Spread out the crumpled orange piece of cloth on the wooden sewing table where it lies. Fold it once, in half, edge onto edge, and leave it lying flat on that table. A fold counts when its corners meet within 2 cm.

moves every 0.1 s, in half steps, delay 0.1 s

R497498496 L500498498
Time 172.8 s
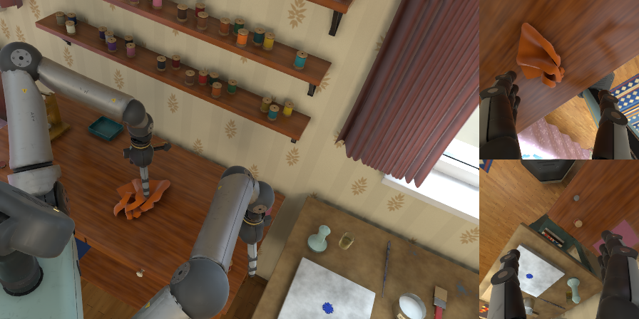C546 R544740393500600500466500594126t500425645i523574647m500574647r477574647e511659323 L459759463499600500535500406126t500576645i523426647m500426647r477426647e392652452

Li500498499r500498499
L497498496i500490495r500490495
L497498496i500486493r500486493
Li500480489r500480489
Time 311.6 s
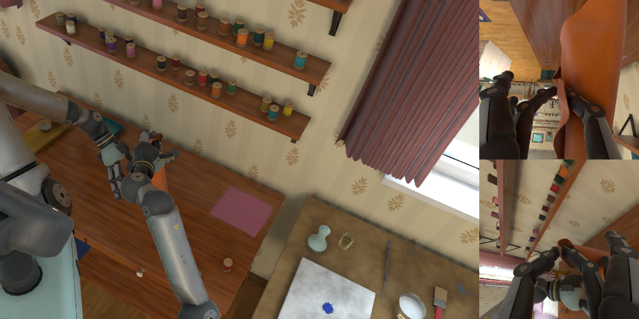C546 R472707457502522598548585480000t500494645i523578645m500506649r477578645e516733338 L457755455565567465547501588000t500509646i523422645m500491648r477423645e367652436

R494498491488496535500e512460500 L485496507502500502500
R494498489485498533500e514454500 L483496507
R494498489485500533500e508452501 L483496507
R492498489484502533500e508448501 L483496507500500502500
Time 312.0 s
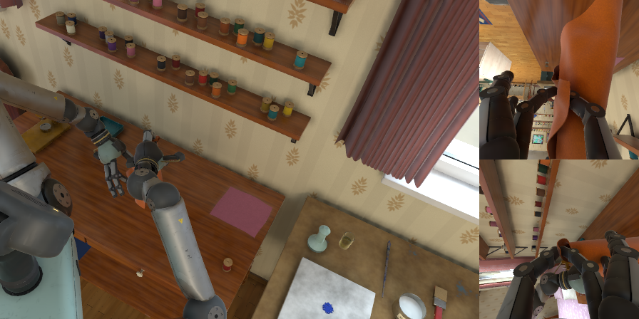C546 R471707456494530595525593473000t500494645i523578645m500506649r477578645e519725338 L454755457565568465547500588000t500509646i523422645m500491648r477423645e367651435

R492500489483504531500e506444499 L483496507
R492500489483504531500e509442494 L483496507502500502500
R492500489481504532500e508442497 L483496507503500504500
R492498489481504532500e500458502 L483496507
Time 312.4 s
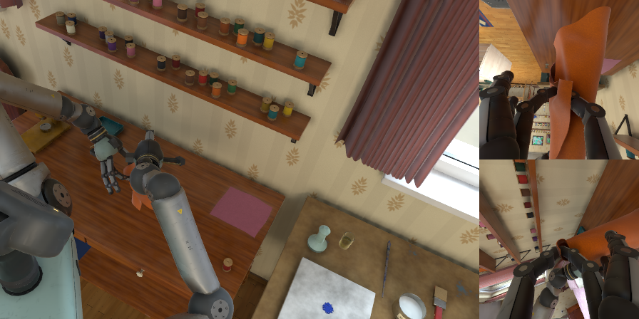C546 R470707454488539591501592461000t500494645i523578645m500506649r477578645e521713337 L450755459564569466547500588000t500509646i523422645m500491648r477423645e367650433

R494500489483504531500e502468498 L483496507502500502500
R492500489483506531500e500472498 L483498507502500502500
R492500489483506531500 L481496507503500504500
R490500490484506533500e496492503 L481494509503502504500
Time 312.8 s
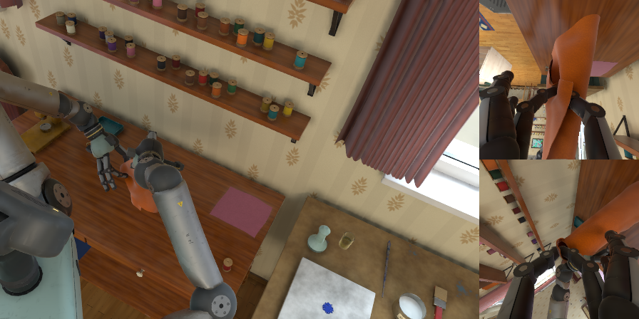C546 R468708452481547586477583450000t500494645i523578645m500506649r477578645e522705336 L447754461563571467547500588000t500509646i523422645m500491648r477423645e367649432

R490500490484508533500e500486498 L483494509503502504500
R492500489485510531500e498490502 L483494509505502505500e489504498
R490500490485510529500e497498505 L481492509505504505500e475514494
R488500488485512531500e500490500 L481490509505504505500e475518494
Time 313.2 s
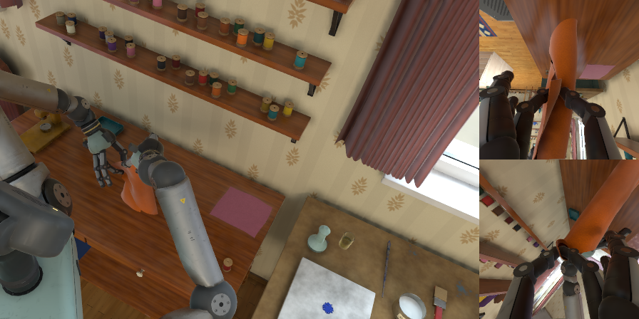C546 R466709450474551582454568443000t500494645i523578645m500506649r477578645e521703336 L443753464560574468548499587000t500509646i523422645m500491648r477423645e367648430

R486500488487514531500e500494498 L484490511507504507500e479516496
R488502490487514531500e497506505 L484490511507506507500e481514497
R488502490487514531500e497508505 L484488511507506507500e486512498
R488502490487516529500e502494498 L484488511507506507500e489508498
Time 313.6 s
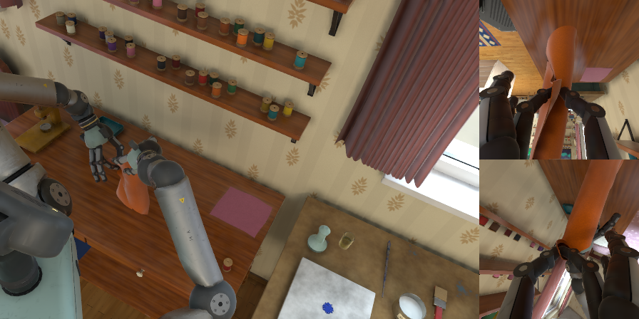C546 R464709449470553580434549443000t500494645i523578645m500506649r477578645e521703336 L439752467555578469552497585000t500509646i523422645m500491648r477423645e361652428

R488502488487516529500e502494498 L484488511509506506500e492506499
R488502488489518530500 L484488511509506506500e494506499
R486502490489518530500e497510505 L484488511510506508500e496504501
R486502490487516529500e500494498 L484488511508506509500e498502502
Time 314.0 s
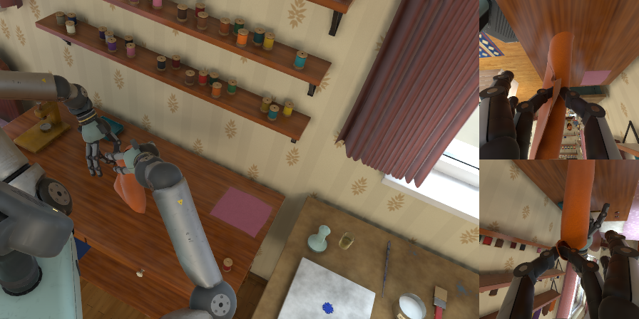C546 R461710447469553579418527450000t500494645i523578645m500506649r477578645e522704336 L435750470549582472556494583000t500509646i523422645m500491648r477423645e359653427

R488500488487516529500e502494498 L486486511507506507500e500500502
R488502488489516530500e498510502 L486488511509508506500e501502504
R486502490489516530500e497520507 L486488511512508508500e500500502
R486502490487516531500e498510502 L488488510512508508500e500500502
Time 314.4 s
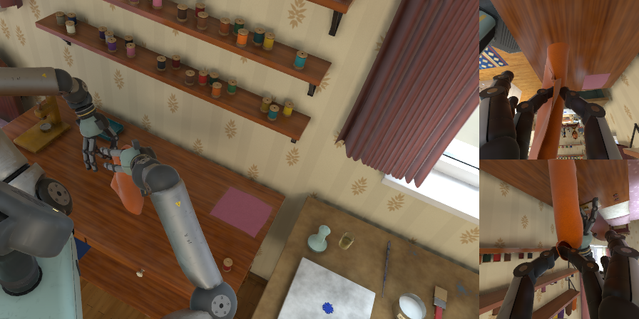C546 R458711445467553578409502459000t500494645i523578645m500506649r477578645e522704336 L432747473543587475561492579000t500509646i523422645m500491648r477423645e358654427

R486502490489516530500e503498495 L486488511512508508500e502498502
R488502490489516530500 L486486511512508508500e502498502
R486502490489514530500 L488486510512508508500e501500504
R484504491489514532500 L490488512513508506500e501500504
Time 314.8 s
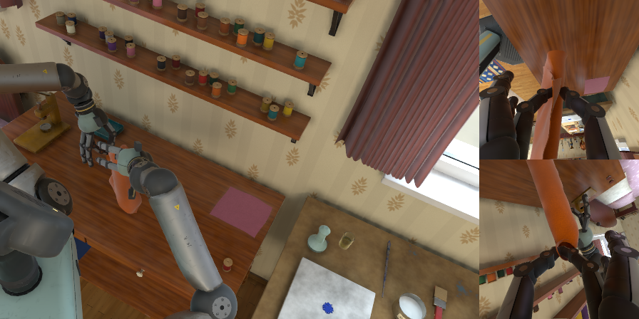C546 R456712444464551578407477472000t500494645i523578645m500506649r477578645e522706335 L429745476537591481566489574000t500509646i523422645m500491648r477423645e358653426

R486502492491516532500 L490488512513508506500e502500502
R486502492491516530500e502516500 L490486512514508508500e502500502
R486502490489516530500e505500493 L492486512516510507500e500500502
R486502490489516530500e503510495 L490488510516510507500e500500502
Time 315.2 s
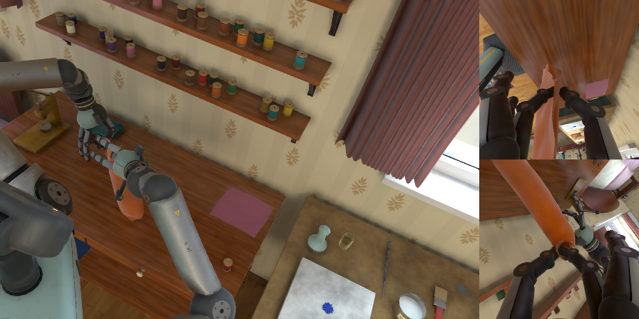C546 R453713443461548579412454485000t500494645i523578645m500506649r477578645e522711336 L427743480531594488572485568000t500509646i523422645m500491648r477423645e358654426

R486504490491514532500e498526502 L490488510514508508500e500500502
R486504492491514532500 L490488512516508507500e500500502
R486504492489516530500 L490488512516510507500e499504504
R484502491489516530500 L490488512514510508500e495510507
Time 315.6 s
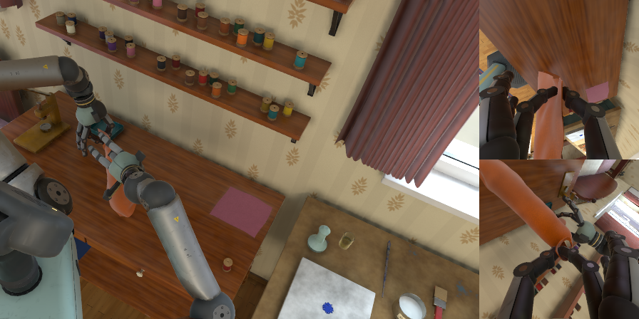C546 R450714442460545580426433499000t500494645i523578645m500506649r477578645e522716335 L425741483525597497577482561000t500509646i523422645m500491648r477423645e358653426

R484502491491514532500e501512496 L490488512514508508500e494514509
R488502492493512528500e506500491 L492488510513508506500e491514508
R490502492493510519500 L493490505511506504500e493510507
R495500495496506513500 Le497506507
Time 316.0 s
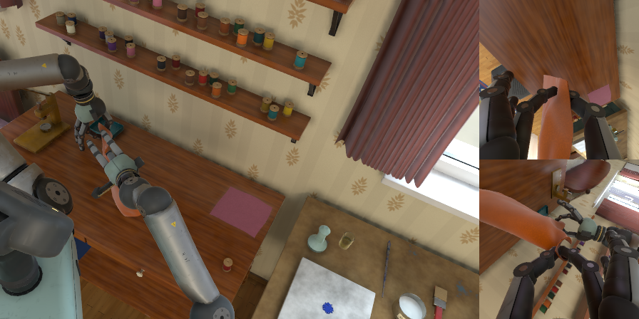C546 R447715440459541581442419512000t500494645i523578645m500506649r477578645e523719334 L423738487520598505582480554000t500509646i523422645m500491648r477423645e356656427

L498496498502502502500
hold
R499498496 L500498498
hold
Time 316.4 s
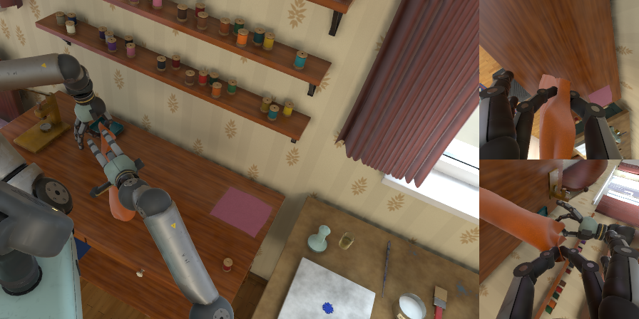C546 R447715440458541581446417514000t500494645i523578645m500506649r477578645e522720334 L422738487519598507583480552000t500509646i523422645m500491648r477423645e355657427

hold
hold
hold
hold
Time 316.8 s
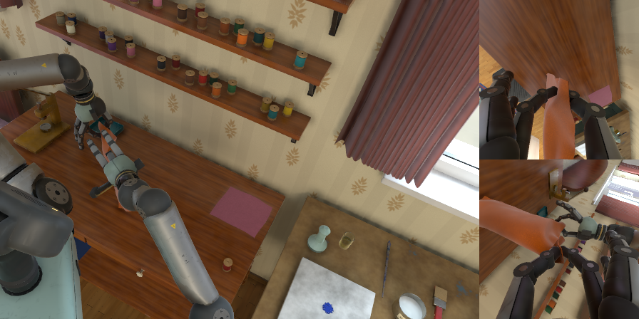C546 R447715440458541581446417514000t500494645i523578645m500506649r477578645e522720334 L422738487519598507583480552000t500509646i523422645m500491648r477423645e356657427

hold
hold
hold
hold
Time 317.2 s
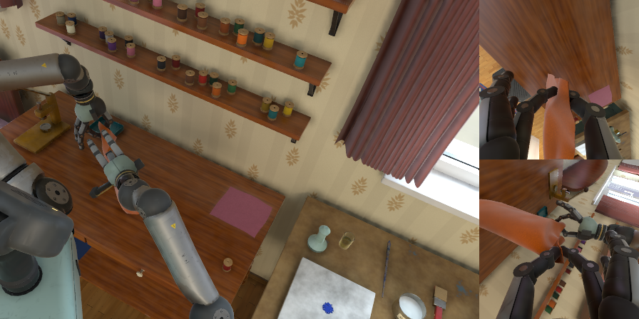C546 R447715440458541581446417514000t500494645i523578645m500506649r477578645e522720334 L423738487519598507583480552000t500509646i523422645m500491648r477423645e356657427

hold
hold
hold
hold
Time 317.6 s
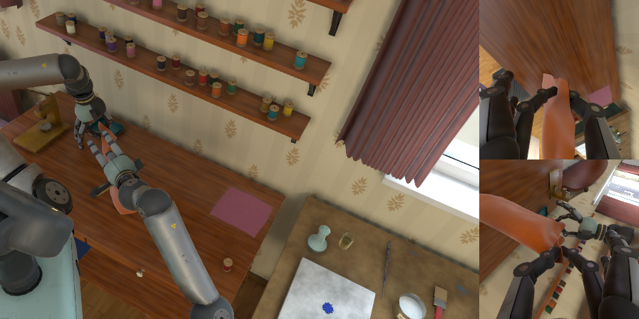C546 R447715440458541581446417514000t500494645i523578645m500506649r477578645e522720334 L423738487519598507583480552000t500509646i523422645m500491648r477423645e356657427

hold
hold
hold
hold
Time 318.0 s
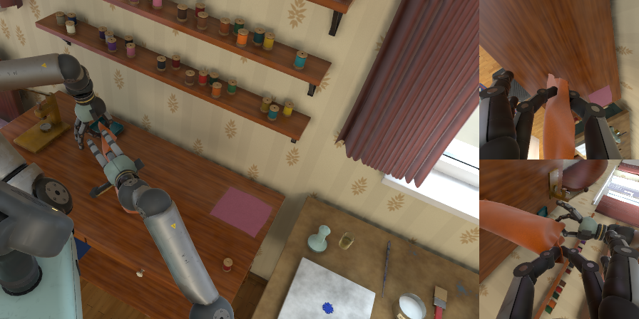C546 R447715440458541581446417514000t500494645i523578645m500506649r477578645e522720334 L423738487519598507583480552000t500509646i523422645m500491648r477423645e356657427

hold
hold
hold
hold
